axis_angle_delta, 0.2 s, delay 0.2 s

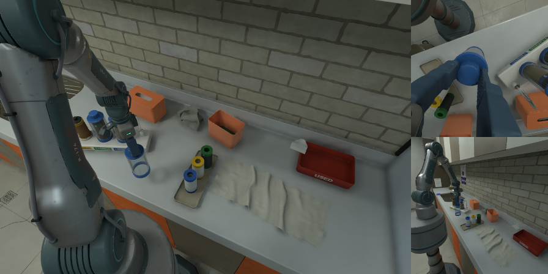R 351 255 231, 0 1 -100, 47 88 1, 40. Base. Camera 49 -263 901, 56 33 -76, 53 -85 1

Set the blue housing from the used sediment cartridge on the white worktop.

position: 1.5 -3.6 -3.8; rotation: -0.06 -0.01 -1.00 12.2; gripper: 3.1
base: 0.0 0.0 0.0
